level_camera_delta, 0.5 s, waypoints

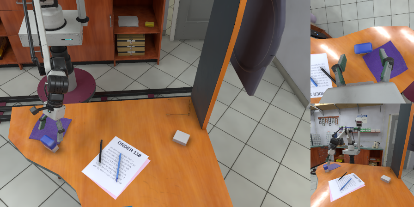R -394 1003 712, -22 92 -34, -84 0 54, 100. Base. Camera 1862, 5 73 68, 100 -7 0

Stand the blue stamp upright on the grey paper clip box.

R483551482512501493501 B500500500
